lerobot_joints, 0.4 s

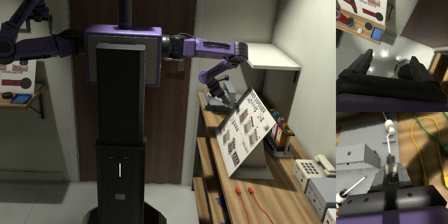R joints 81 91 59 114 -124 -89 -21, 356 -574 65, 12 -67 -74, -99 -10 -6, 30. L joints 106 123 126 138 -20 -138 -102, 258 449 453, 41 14 -90, 19 -98 -7, 94. Torso joints 827. Base. Camera -1521 -147 828, 91 -4 -41, -2 -100 5
{"right_j1.pos": 81.3, "right_j2.pos": 91.4, "right_j3.pos": 58.6, "right_j4.pos": 113.8, "right_j5.pos": -123.9, "right_j6.pos": -89.1, "right_j7.pos": -20.8, "right_grip.pos": 32, "left_j1.pos": 106.0, "left_j2.pos": 123.4, "left_j3.pos": 126.1, "left_j4.pos": 138.1, "left_j5.pos": -20.5, "left_j6.pos": -137.7, "left_j7.pos": -101.8, "left_grip.pos": 100, "t1.pos": 827.1, "forward.pos": 0.0, "left.pos": 0.0, "turn_left.pos": 0.0}

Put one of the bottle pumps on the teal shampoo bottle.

{"right_j1.pos": 83.6, "right_j2.pos": 111.8, "right_j3.pos": 62.8, "right_j4.pos": 127.7, "right_j5.pos": -125.9, "right_j6.pos": -76.4, "right_j7.pos": -10.5, "right_grip.pos": 0, "left_j1.pos": 106.3, "left_j2.pos": 123.5, "left_j3.pos": 125.6, "left_j4.pos": 138.2, "left_j5.pos": -20.8, "left_j6.pos": -137.5, "left_j7.pos": -102.0, "left_grip.pos": 100, "t1.pos": 828.5, "forward.pos": 0.0, "left.pos": 0.0, "turn_left.pos": 0.0}
